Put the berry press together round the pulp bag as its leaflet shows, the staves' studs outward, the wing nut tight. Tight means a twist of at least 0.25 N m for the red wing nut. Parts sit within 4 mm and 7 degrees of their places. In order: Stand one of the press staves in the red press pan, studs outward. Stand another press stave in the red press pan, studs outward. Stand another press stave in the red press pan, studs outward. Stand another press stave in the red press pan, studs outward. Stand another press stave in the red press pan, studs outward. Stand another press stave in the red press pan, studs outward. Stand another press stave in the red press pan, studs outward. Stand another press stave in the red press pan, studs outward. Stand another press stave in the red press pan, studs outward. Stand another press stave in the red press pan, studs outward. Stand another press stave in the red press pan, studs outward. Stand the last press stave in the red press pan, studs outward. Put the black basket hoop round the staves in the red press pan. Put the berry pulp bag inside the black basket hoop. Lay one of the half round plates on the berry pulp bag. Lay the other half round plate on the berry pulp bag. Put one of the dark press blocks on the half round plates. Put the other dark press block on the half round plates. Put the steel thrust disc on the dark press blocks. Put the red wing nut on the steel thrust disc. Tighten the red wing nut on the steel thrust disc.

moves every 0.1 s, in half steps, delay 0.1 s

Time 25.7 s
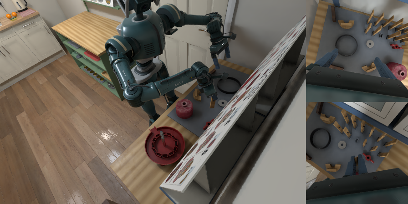C550 R555667383542591502504500400009e461624364 L582662444530591470430500429110e586637529

R463494493500464500500
R464494491500464500500e467496490
R463496493500462500500e466496492
R461496492500462500500
R459496491500462500500
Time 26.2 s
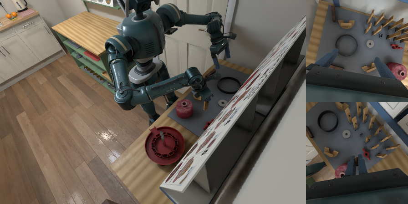C550 R544666381539591517540500408009e449624361 L582662444530591470430500429110e586636529

R460496489500462500500
R460496489500462500500
R462496490500464500500
R461496492499464502500
R459496491499462502500
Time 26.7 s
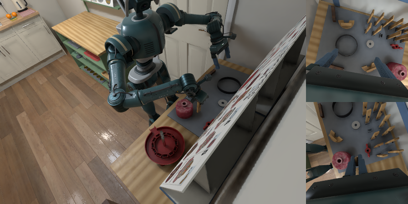C550 R534665378531591528568500427009e443625360 L582662444530591470430500429110e586636529

R459496491502462501500
R460496489502464501500
R460496489500464500500
R462496490500462500500
R460496489500462500500
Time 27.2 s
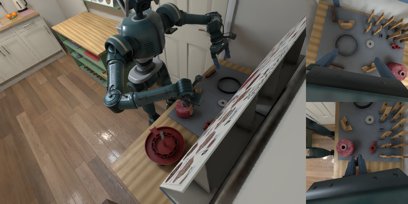C550 R523663376519591538589500454009e439625360 L582662444530591470430500429110e586636529

R459496488500464500500
R459496488500464500500e488490498
R460496489500462500500
R461498484499462502500
R462502483499462502500
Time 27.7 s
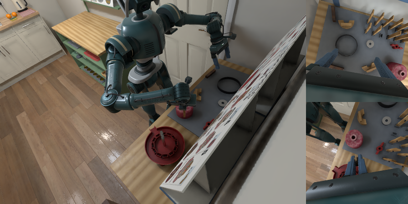C550 R513663372506591542599500487009e436624359 L582662444530591470430500429110e586637529

R461506480500464500500
R463510476500464500500
R466514471500464500500
R466520467500462500500
R467528461499462502500
